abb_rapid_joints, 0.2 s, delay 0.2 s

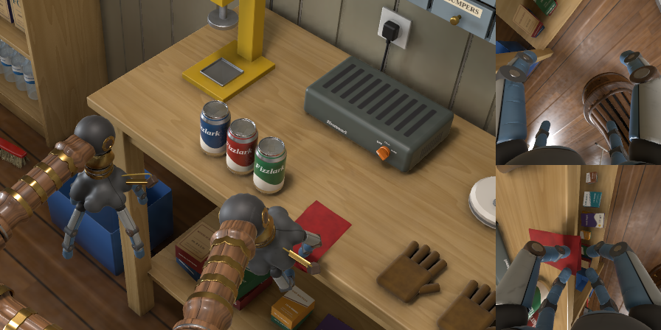R joints 83 78 -101 109 60 -57 -105, 702 -508 894, 50 2 -86, -65 67 -36, 50, tips 0 -35 179, 35 0 178, 0 35 179, -35 0 179. L joints -83 49 83 93 -49 -97 85, 580 -92 745, 0 0 -100, 0 -100 0, 195, tips 0 110 179, 110 0 179, 0 -110 179, -110 0 179. Torso joints 318. Camera -126 -1095 2199, 53 45 -72, 67 -74 4
T_ROB_R: MoveAbsJ [82.6,78.1,-100.7,108.9,59.9,-57.0,-105.2], vmax, fine, tool0;
T_ROB_R: g_MoveTo 50.5;
T_ROB_R: Set_thumb [0.0,-35.2,178.5];
T_ROB_R: Set_index [34.9,-0.2,178.4];
T_ROB_R: Set_middle [0.2,34.9,179.1];
T_ROB_R: Set_ring [-34.6,0.1,179.3];
T_ROB_L: MoveAbsJ [-82.9,49.2,83.3,92.9,-49.1,-97.0,85.0], vmax, fine, tool0;
T_ROB_L: g_MoveTo 195.4;
T_ROB_L: Set_thumb [0.0,109.7,178.8];
T_ROB_L: Set_index [109.8,0.0,178.8];
T_ROB_L: Set_middle [0.0,-109.8,178.8];
T_ROB_L: Set_ring [-109.8,0.0,178.8];
Set_torso [318.0];

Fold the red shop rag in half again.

T_ROB_R: MoveAbsJ [92.2,68.0,-103.5,113.6,41.6,-44.3,-103.6], vmax, fine, tool0;
T_ROB_R: g_MoveTo 51.0;
T_ROB_R: Set_thumb [0.0,-34.6,179.3];
T_ROB_R: Set_index [35.1,-0.3,178.8];
T_ROB_R: Set_middle [-0.1,35.1,179.1];
T_ROB_R: Set_ring [-34.5,0.2,179.3];
T_ROB_L: MoveAbsJ [-82.8,49.1,83.3,92.8,-49.1,-96.9,85.1], vmax, fine, tool0;
